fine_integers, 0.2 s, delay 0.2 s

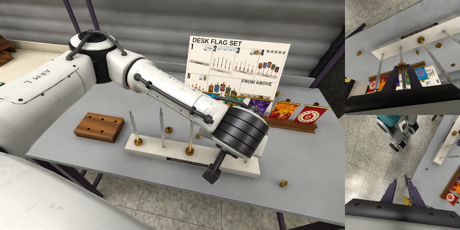R 300 -361 338, 0 1 -100, 87 49 0, 38. L 457 4 161, 57 0 -82, 2 100 1, 31. Base. Head 25 48. Camera 142 33 563, 61 28 -74, 42 -91 0
30027,-36138,33793,-15775,-27137,-72,3838,45718,376,16061,246,25292,42,3096,0,0,0,4359,8357

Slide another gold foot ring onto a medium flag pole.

30022,-36118,33833,-15773,-27143,-78,3838,45775,284,15095,240,25286,33,0,-1,1,3,4335,8347
